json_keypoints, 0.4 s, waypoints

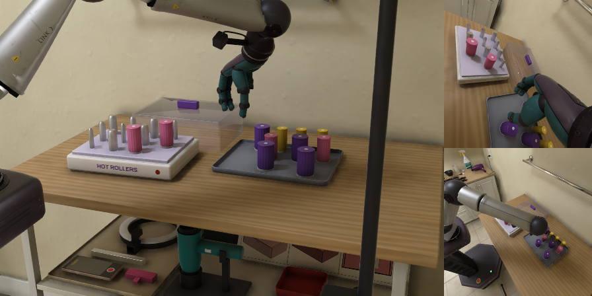R 506 -356 149, -1 1 -100, 68 73 0, 47, tips 15 16 125, 24 78 125, 6 78 125, -10 40 66, -21 39 59. Base. Camera -653 -699 488, 90 29 -34, 30 -95 -2
{"arm": {"points": [506.7, -356.8, 268.8, 483.0, -380.4, 148.7, 528.9, -331.1, 148.9], "thumb": [14.7, 15.6, 124.6], "index": [23.8, 78.0, 125.2], "middle": [6.4, 78.0, 125.4], "ring": [-9.5, 40.1, 65.9], "little": [-21.0, 39.3, 59.2]}, "base": [0.0, 0.0, 0.000]}

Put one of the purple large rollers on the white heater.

{"arm": {"points": [526.0, -420.8, 222.2, 502.7, -446.1, 102.3, 548.2, -396.0, 102.0], "thumb": [14.8, 15.4, 124.6], "index": [23.7, 77.6, 125.2], "middle": [6.3, 78.1, 125.4], "ring": [-9.6, 40.0, 65.9], "little": [-21.6, 39.4, 58.7]}, "base": [-0.1, 0.1, 0.000]}
